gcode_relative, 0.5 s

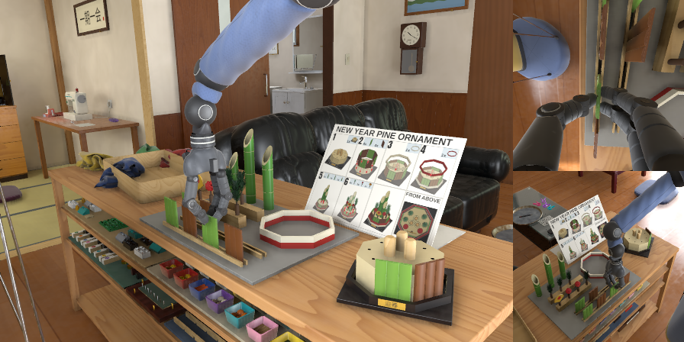R 577 -136 100, 0 0 -100, 100 -6 0, 2, tips 0 -13 176, 15 11 178, -15 11 178. Camera -20 -967 476, 66 71 -25, 73 -69 -4

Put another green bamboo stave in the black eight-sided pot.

G91 G1 X16.8 Y-27.8 Z90.6 A0.1 B-0.1 C6.6 S0.0
